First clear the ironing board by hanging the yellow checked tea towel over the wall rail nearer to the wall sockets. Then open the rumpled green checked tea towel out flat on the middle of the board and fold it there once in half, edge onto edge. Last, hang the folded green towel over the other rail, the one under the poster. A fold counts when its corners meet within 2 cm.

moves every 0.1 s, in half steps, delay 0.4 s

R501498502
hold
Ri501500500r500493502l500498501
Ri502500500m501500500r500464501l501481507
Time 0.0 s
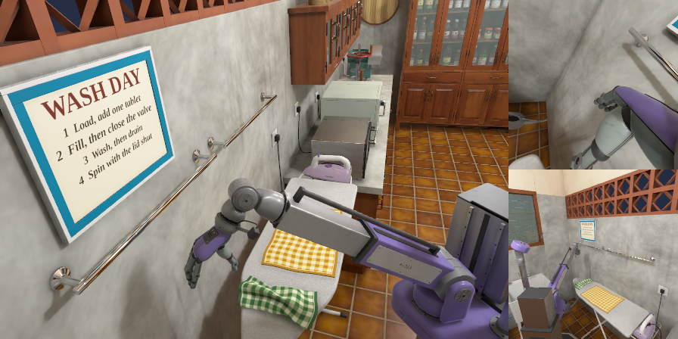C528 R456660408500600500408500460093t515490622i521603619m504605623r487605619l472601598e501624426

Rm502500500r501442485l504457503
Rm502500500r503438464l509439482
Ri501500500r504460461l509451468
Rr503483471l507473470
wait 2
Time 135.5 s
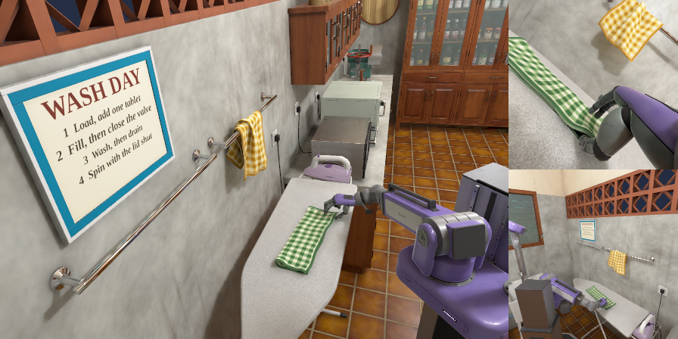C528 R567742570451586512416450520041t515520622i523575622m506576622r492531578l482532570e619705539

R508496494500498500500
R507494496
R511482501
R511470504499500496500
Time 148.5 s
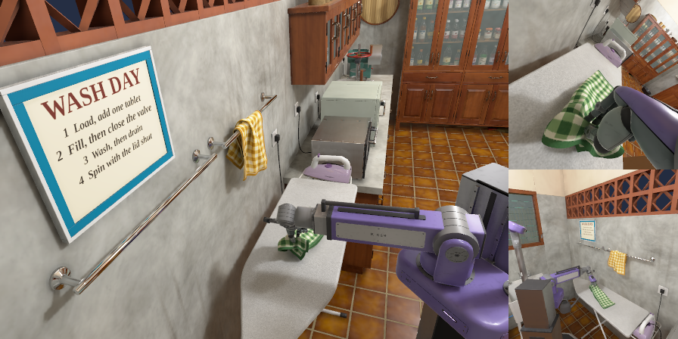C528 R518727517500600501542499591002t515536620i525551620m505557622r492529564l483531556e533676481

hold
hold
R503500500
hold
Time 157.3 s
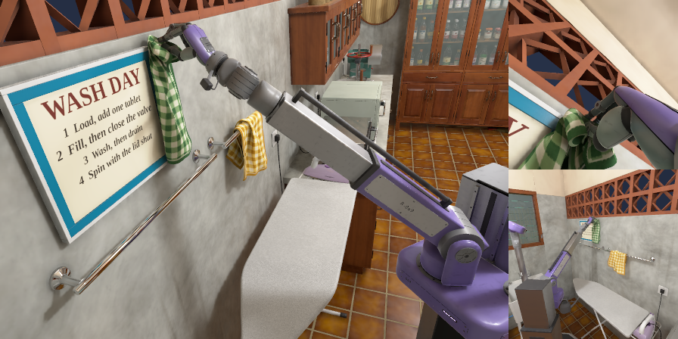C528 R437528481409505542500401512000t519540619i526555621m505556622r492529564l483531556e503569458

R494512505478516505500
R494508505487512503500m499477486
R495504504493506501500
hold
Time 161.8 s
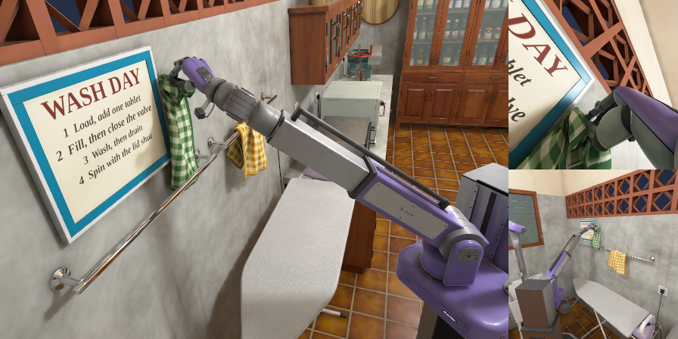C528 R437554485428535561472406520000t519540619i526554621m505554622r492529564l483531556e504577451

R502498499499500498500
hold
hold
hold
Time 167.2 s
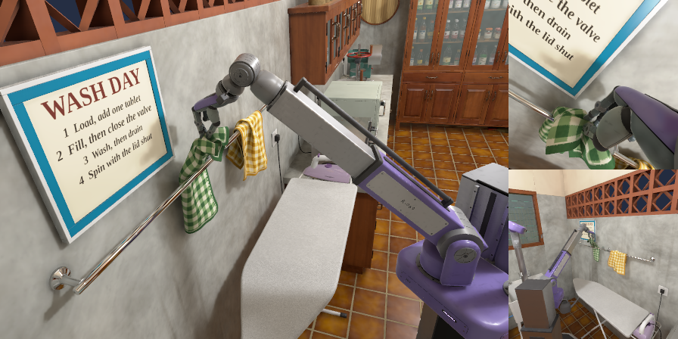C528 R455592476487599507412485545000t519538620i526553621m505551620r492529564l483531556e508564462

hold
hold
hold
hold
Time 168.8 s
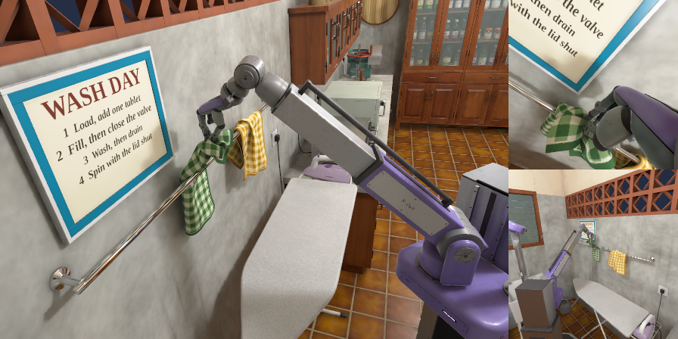C528 R457593476487599506411486544000t519538620i526553621m505551620r492529564l483531556e508564461

hold
hold
hold
hold
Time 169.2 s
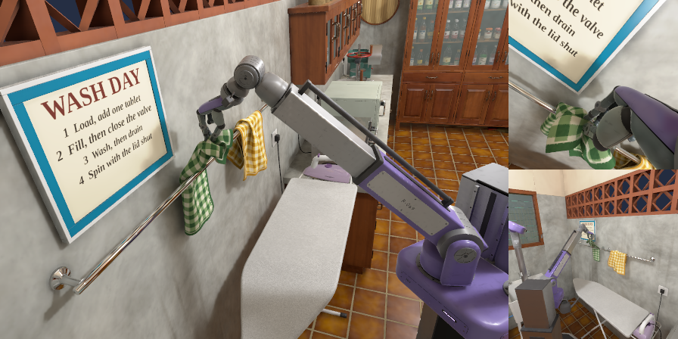C528 R457593476487599506411486544000t519538620i526553621m505551620r492529564l483531556e508564461

hold
hold
R516514494504500507500
R531530487507500515500
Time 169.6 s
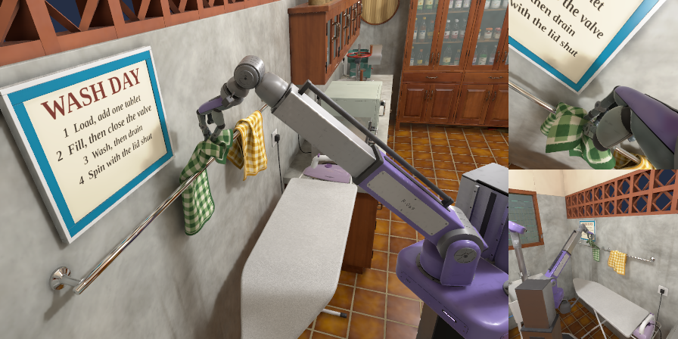C528 R457593476487599506411486544000t519538620i526553621m505551620r492529564l483531556e508564461

R543544482510500518500
R543548482511500519500
R538554483512500524500
R535560486512500527500
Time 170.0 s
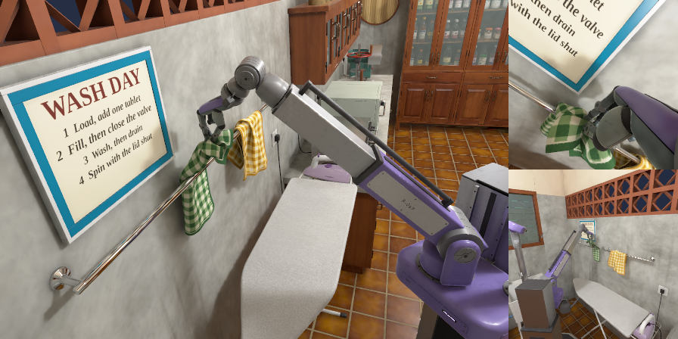C528 R459595475484598507412483544000t519538620i526553621m505552620r492529564l483531556e513569459

R529566488512500527500
R522566492513500528500
R512568495513500525500
R506568498512500524500
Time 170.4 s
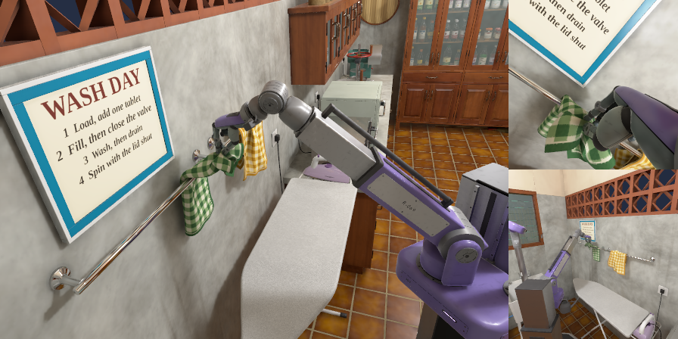C528 R466606472469594515416466542000t520539620i526554621m505552621r492529564l483531556e527587454

R497566500511500522500
R490564503508500519500
R485560507507500515500
R481554508506500513500
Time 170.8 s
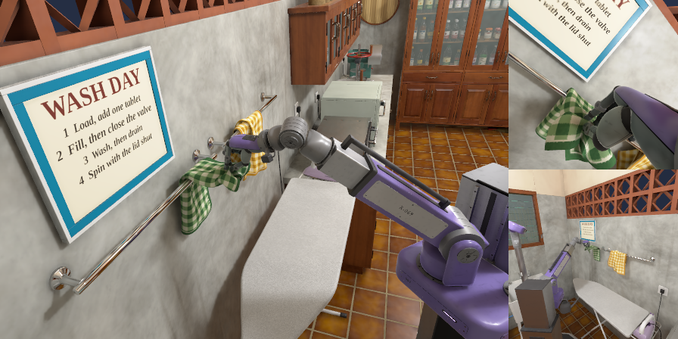C528 R469619471452585524424447538000t520539620i526554621m506552621r492529564l483531556e537609450

R476546509505500509500
R475542511504500507500
R472538513502500506500
R472536513502500506500
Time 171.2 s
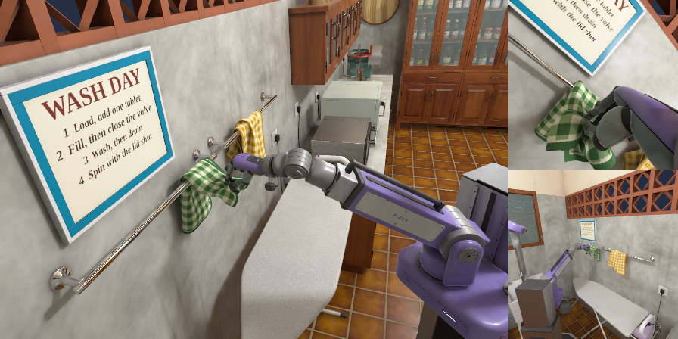C528 R466632472442576529432435534000t520539620i526554621m506553621r492529564l483531556e538625450

R472532513
R475528511503500503500
R485516507
hold
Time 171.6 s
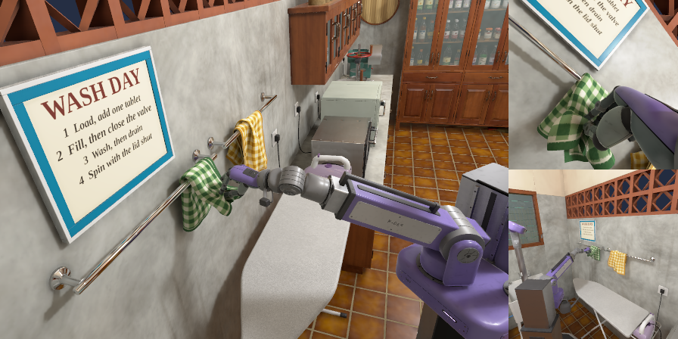C528 R460641474438572530435431532000t520539620i526554621m506553621r492529564l483531556e534634452

R501500502
hold
hold
hold
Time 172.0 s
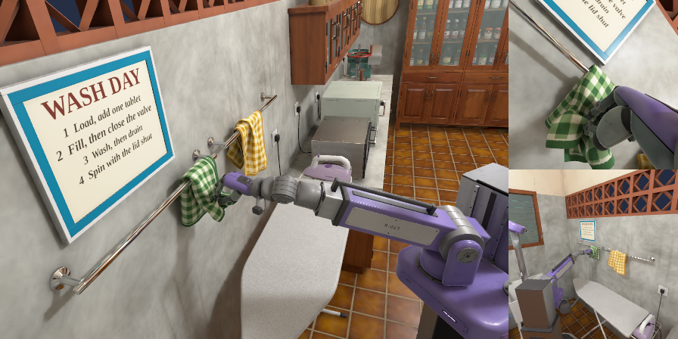C528 R456645476437571531436430532000t520540620i526554621m506553621r492529564l483531556e531638453

hold
hold
hold
R513480494499500498500
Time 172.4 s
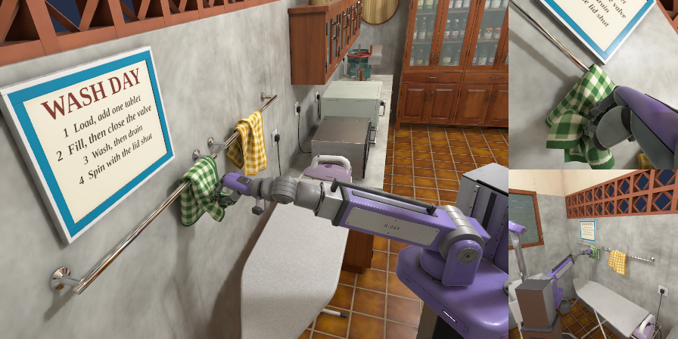C528 R456646476437571531436430532000t520540620i526554621m506553621r492529564l483531556e531638453

R525460489497500497500
R537444488496500495500
R538436486496500493500
R534428487495500488500
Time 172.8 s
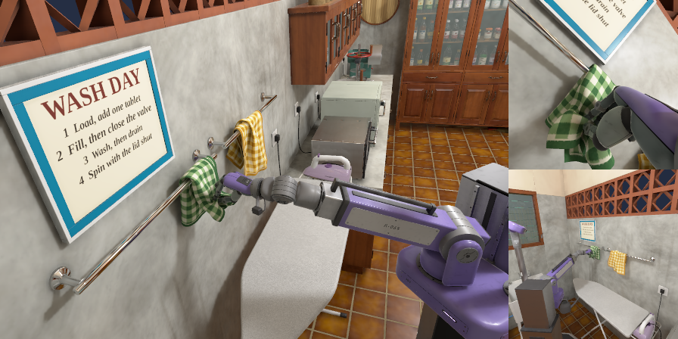C528 R456645476437571531436430532000t520540620i526554621m506553621r492529564l483531556e531637452

R526422491493500485500
R516418494490500482500
R507414496490500479500
R494412502489500478500
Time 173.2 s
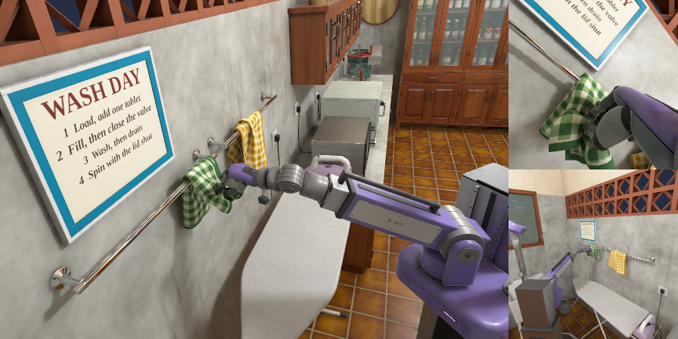C528 R463634473440575529433433533000t520539620i526554621m506553621r492529564l483531556e536624450

R482414507489500478500
R472418510489500478500
R466424513490500479500
R462432517491500484500
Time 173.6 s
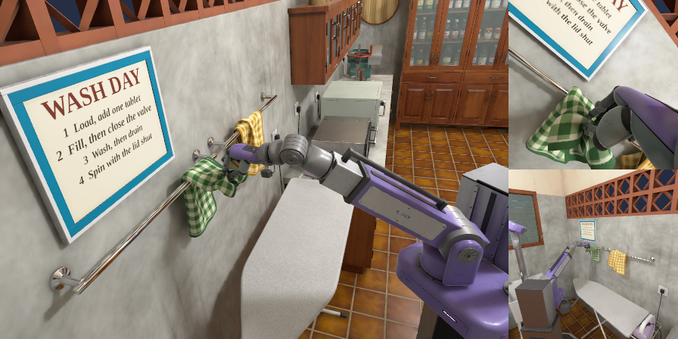C528 R466618471451584524425445537000t520539620i526554621m506552621r492529564l483531556e533602451

R457440518494500490500
R456446519496500495500
R454454520497502497500
R456464519
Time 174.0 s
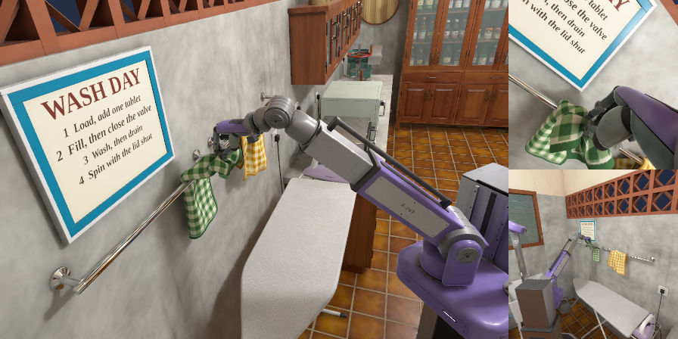C528 R461602473464592518418460541000t520539620i526554621m506552621r492529564l483531556e521581455

R457470518500504500500
R460476518500504500500
R463482518500506500500
R470488514501508502500
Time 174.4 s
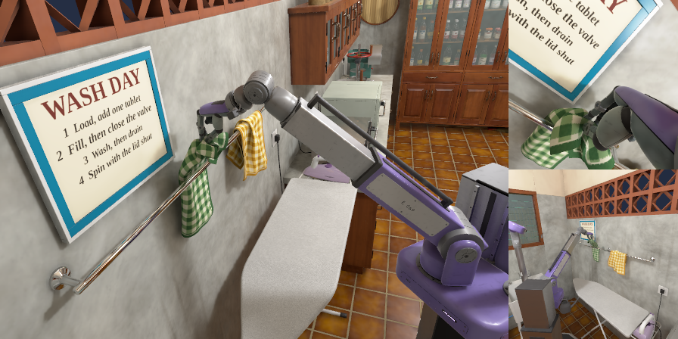C528 R451592477469594515416465543000t520539620i526554621m506552621r492529564l483531556e510569459

R478492511500512503500
R493494501501520504500
R505498493503530503500
R514500488504536505500
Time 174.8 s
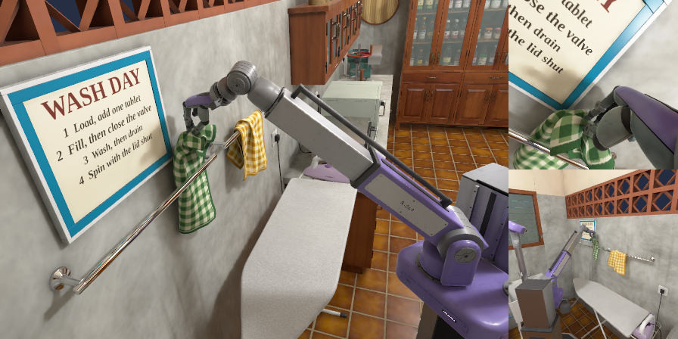C528 R443587481470594516418466546000t519539620i526554621m506552621r492529564l483531556e501565461

R517502489503536503500
R521504488501530502500
R525508487497520497500
R531512487494510492500
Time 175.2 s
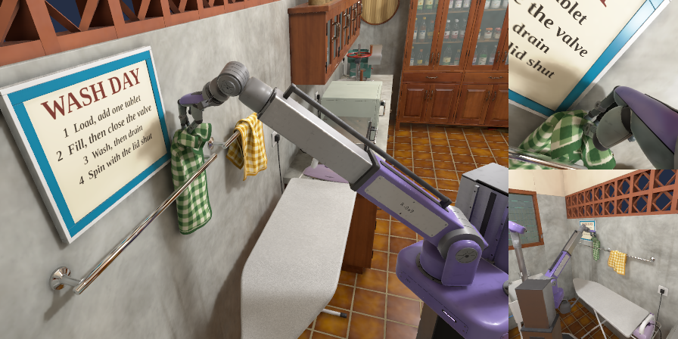C528 R441587481471593522427464558000t519539620i526554621m506552621r492529564l483531556e498566454

R534514487489502491500
R535516489489498491500
R537516488488498489500
R535516486488498489500
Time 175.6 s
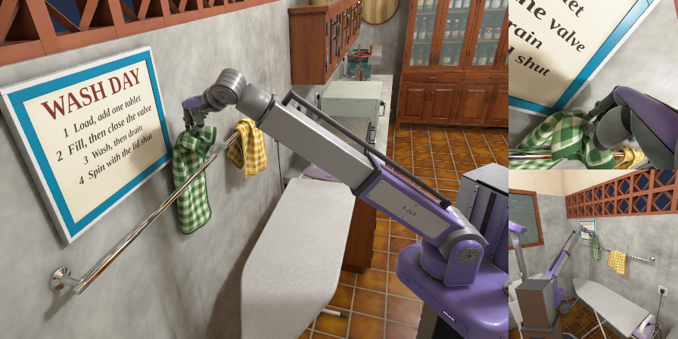C528 R446588478476593526439464570000t519539620i526554621m506553622r492529564l483531556e498567447

R532514489489498491500
R520510493492498494500
R509502498
R503498500
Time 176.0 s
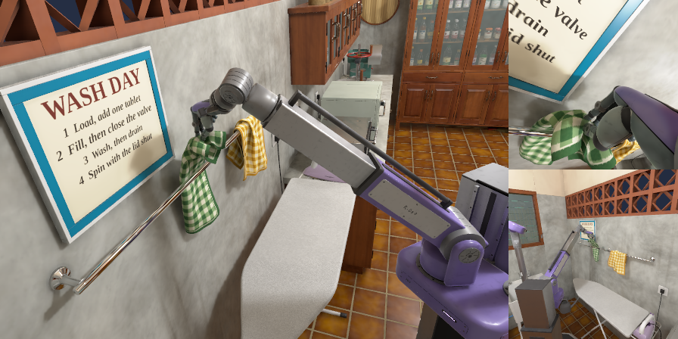C528 R453592475482597519436474572000t519539620i526554621m506553621r492529564l483531556e503567448

hold
hold
hold
hold
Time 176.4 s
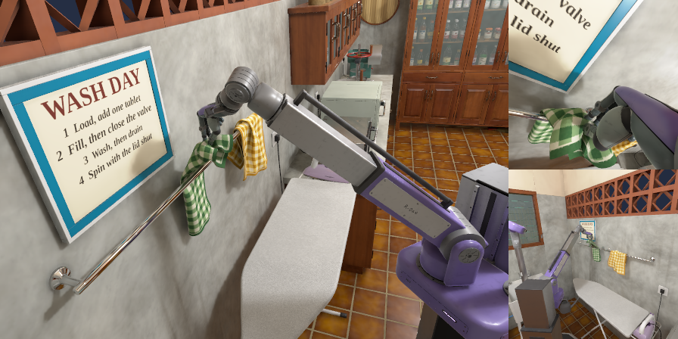C528 R456594474485598515434479572000t519539620i526554621m506553621r492529564l483531556e504567448

hold
hold
hold
hold
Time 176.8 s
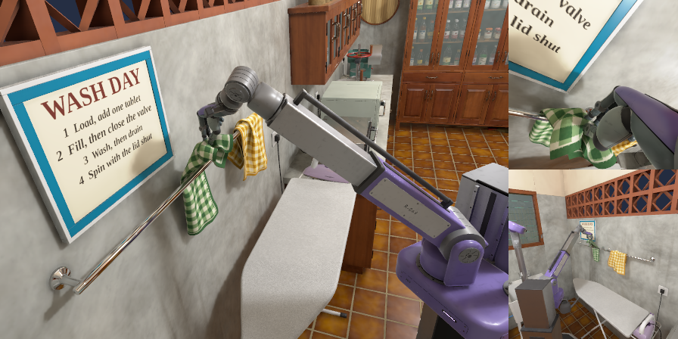C528 R456594474486598515434479572000t519539620i526554621m506553621r492529564l483531556e504567448

hold
hold
hold
hold
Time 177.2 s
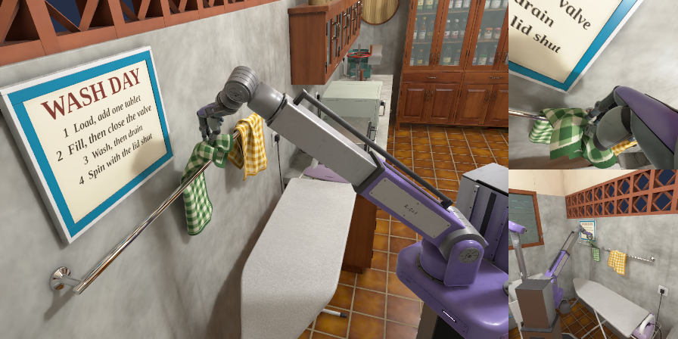C528 R456594474486598515434479572000t519539620i526554621m506553621r492529564l483531556e504567448

hold
hold
hold
hold
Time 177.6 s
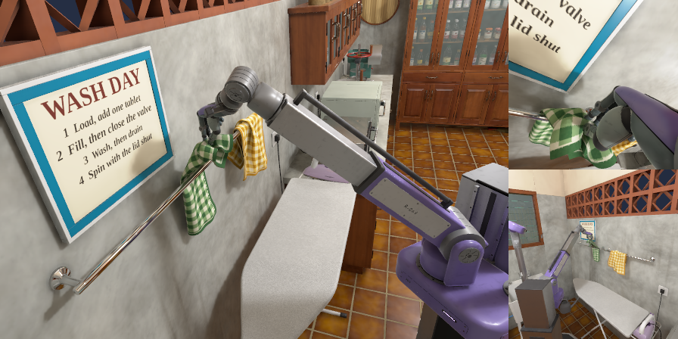C528 R456594474486598515434479572000t519539620i526554621m506553621r492529564l483531556e504567448

hold
hold
hold
hold
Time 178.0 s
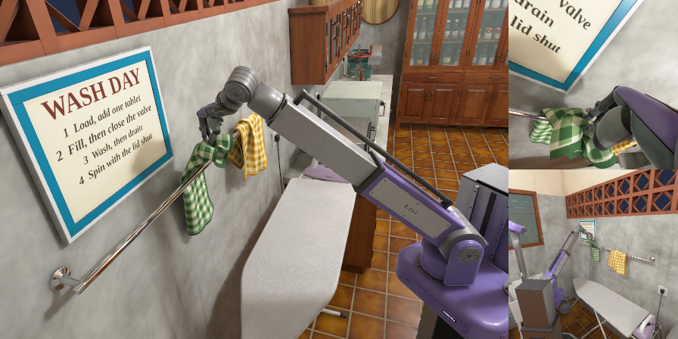C528 R456594474486598515434479572000t519539620i526554621m506553621r492529564l483531556e504567448

hold
hold
hold
R516516494505496503500
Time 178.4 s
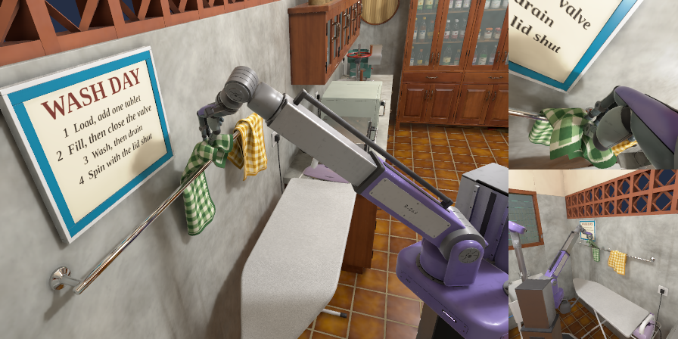C528 R456594474486598515434479572000t519539620i526554621m506553621r492529564l483531556e504567448

R529534488511492509500
R538546486514488514500
R538552486514488517500
R534558487515488518500m499480487
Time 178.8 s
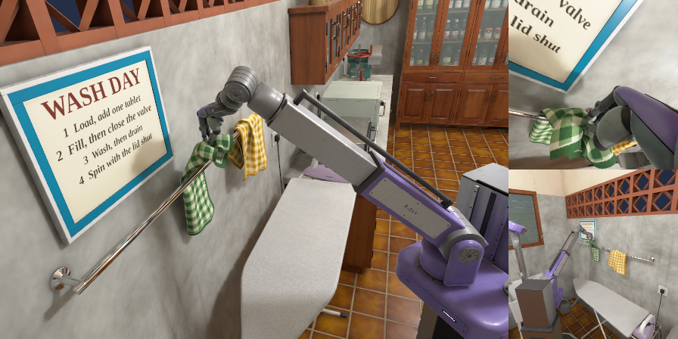C528 R456594474485598515434479572000t519539620i526554621m506553621r492529564l483531556e505568448

R528562490518486521500
R520564493519486523500
R513566497518486521500
R503566500516486523500
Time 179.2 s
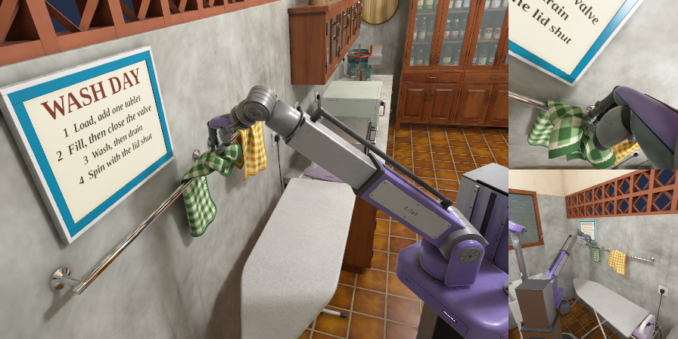C528 R463604471474594523431465564000t519539620i526554621m506553621r492529564l483531556e519585444

R495564504515488521500
R488558507513490518500
R482554510510490515500
R481548511507490512500
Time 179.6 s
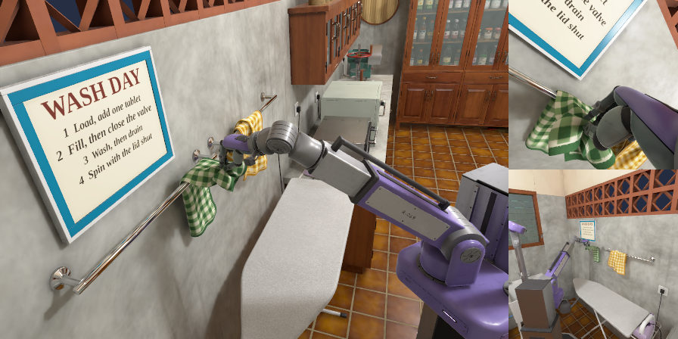C528 R466618470457585532432447551000t519539620i526554621m505553621r492529564l483531556e530607443

R479542512505492509500
R476536512504494507500
R473534512502494506500
R476530512502494506500
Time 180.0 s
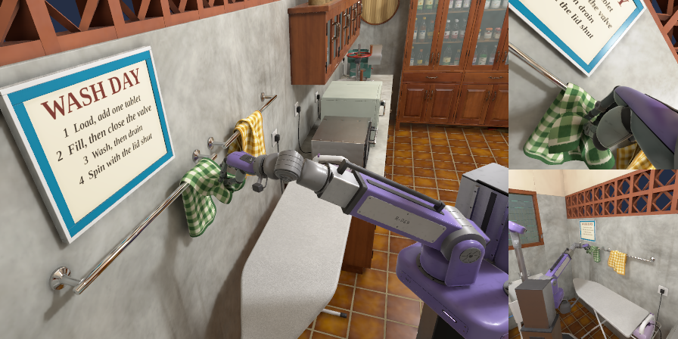C528 R462629471445576535436435541000t519540620i526554621m505552621r492529564l483531556e532622446

R479526512502494506500
R486518509
hold
hold
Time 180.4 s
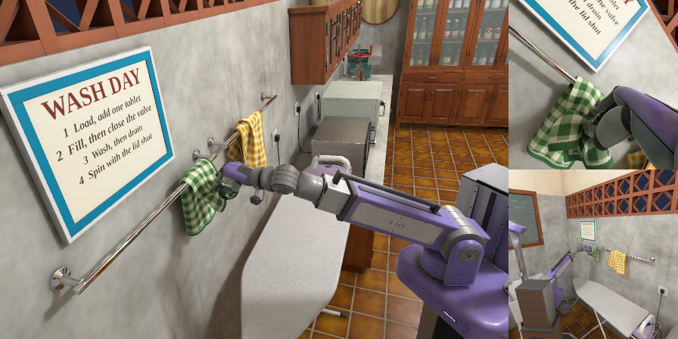C528 R457637474440572534437431536000t519540620i526554621m505552621r492529564l483531556e529630449

hold
hold
hold
hold
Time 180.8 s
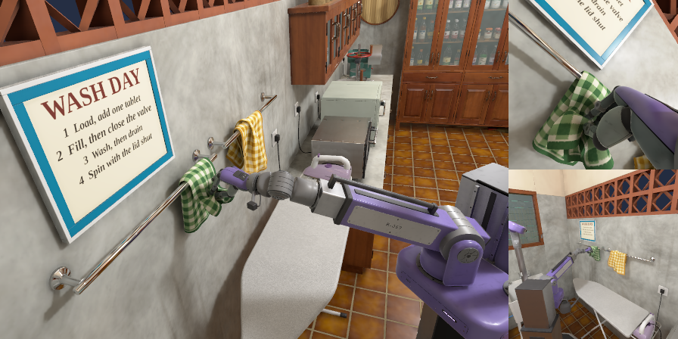C528 R454640475438571534438429534000t519540620i526554621m505552621r492529564l483531556e528633451

hold
hold
hold
hold
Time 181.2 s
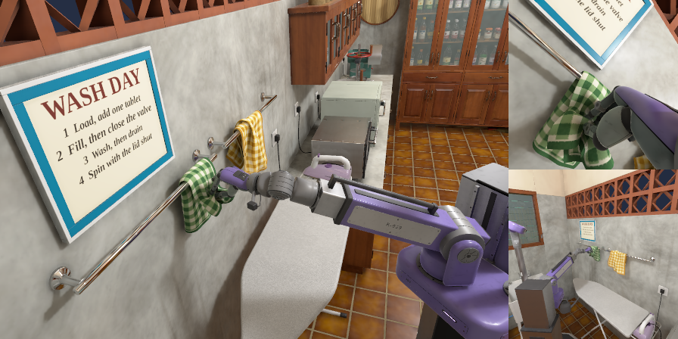C528 R454640475438571533438429534000t519540620i526554621m505552621r492529564l483531556e528633451

hold
hold
hold
hold
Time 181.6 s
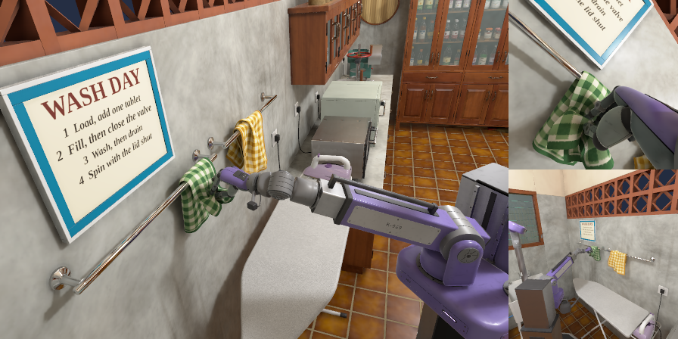C528 R454640475438571533438429534000t519540620i526554621m505552621r492529564l483531556e528633451

hold
hold
R502500499t503538475i489474486m499481488
R504502499t500525486i494486495m500494495r499500502l500500502
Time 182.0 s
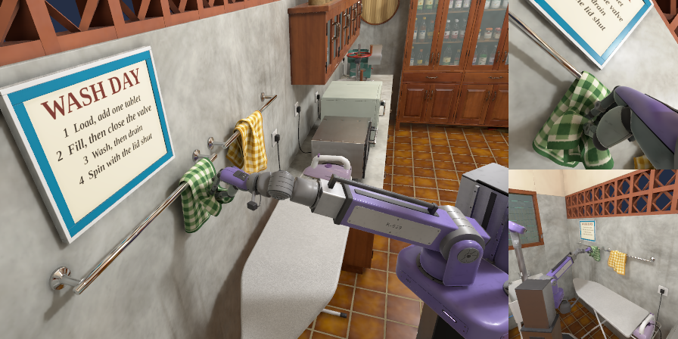C528 R454640475438571533438429534000t519540620i526554621m505552621r492529564l483531556e528633451

R504502499t497495500i498513502m501518501r499501506l500500508
R504502499t496469502i499530502m501532502r499500509l500501509
R504502499t496465501i500532501m501532502r499502510l500501511
R504502499t498467501i498526499m500525500
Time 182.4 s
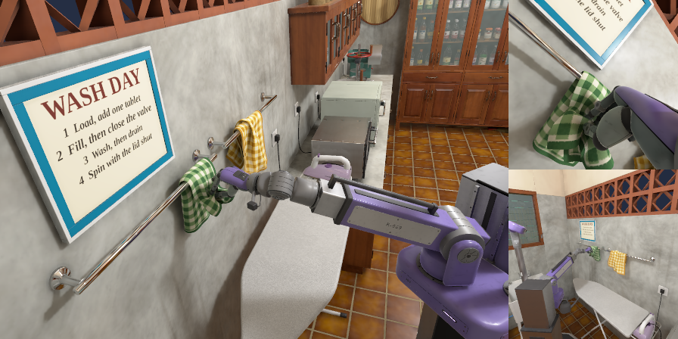C528 R454640475438571533438429534000t519540620i526554621m505552621r492529564l483531556e528633450

R504502499t499486499i498511498m500511499r500501503l500501505
R504504499t500497500i499504500r500501502
R506504498l500501502
Rm500499500
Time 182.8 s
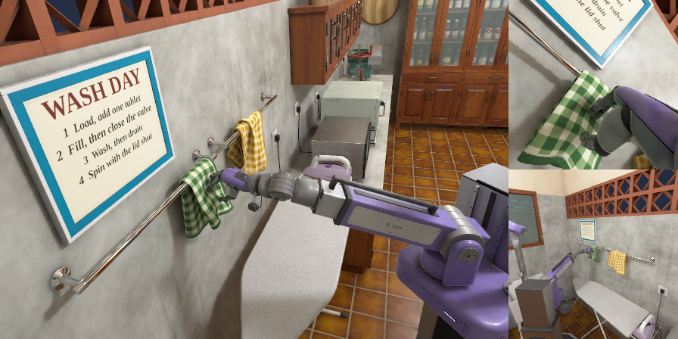C528 R455641474438571534438429534056t515512622i525583624m506583623r491530575l482532566e529634450

R504502499
R504502499l500500501
R504504499
R506502498
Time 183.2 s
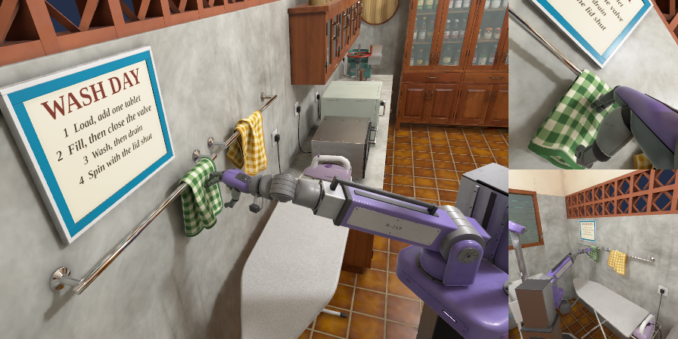C528 R456642474438571534438429534070t515505622i524591623m506591622r491532578l482532570e530635450

R518492493
R531480487
R540472482499500498500
R544470481498500494500
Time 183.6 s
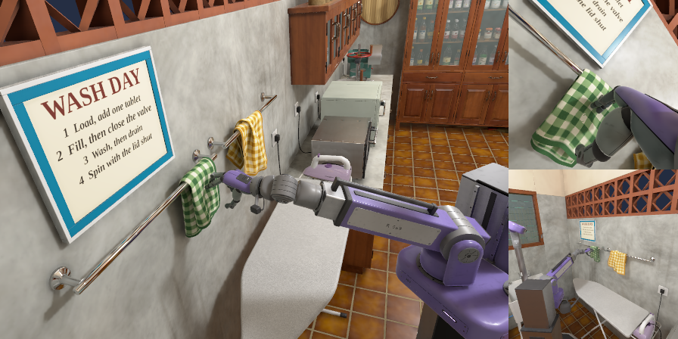C528 R457643474438571534438429534070t515505622i524591623m506590623r491532579l482532570e530636449

R550464479494500487500
R557458478488500479500
R561456480484500472500
R561458480483500467500
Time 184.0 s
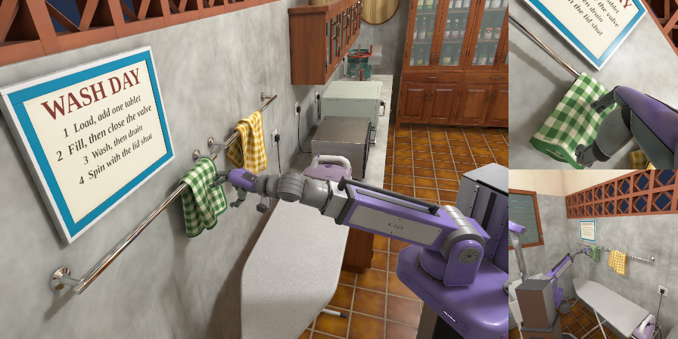C528 R463638471438571533438430534070t515505622i524590623m506590623r491532579l482532570e537631447

R554464481484500469500
R542470485487500475500
R525482492
R509492498498500494500
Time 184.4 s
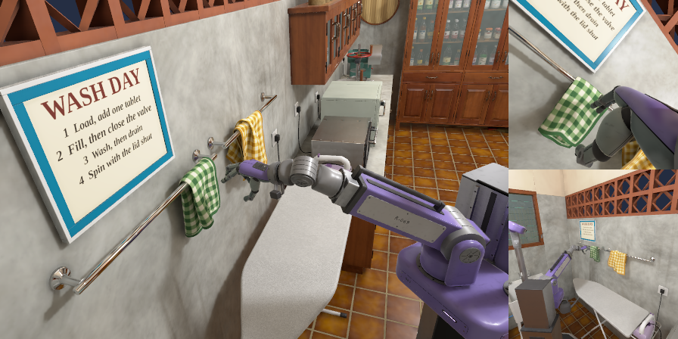C528 R475631466450583527428443540070t515505622i524590623m506590623r491532579l482532570e544616445

hold
R498500501
hold
hold
